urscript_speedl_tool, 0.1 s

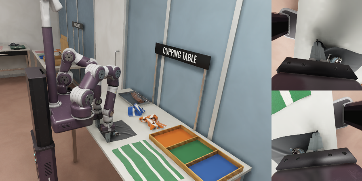R -152 872 1251, 0 100 -1, -90 0 -43, 1. L -255 872 1435, 0 100 0, 78 0 63, 1. Base. Camera 885, 2 36 93, 100 -6 0

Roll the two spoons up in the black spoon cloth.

speedl(in_tool([-0.004, -0.017, -0.035, 0.00, 0.00, 0.00]), a=5) # right
rq_move(255) # right
speedl(in_tool([0.000, 0.017, -0.034, 0.01, 0.00, 0.04]), a=5) # left
rq_move(255) # left
set_base([0.000, 0.000, 0.00])
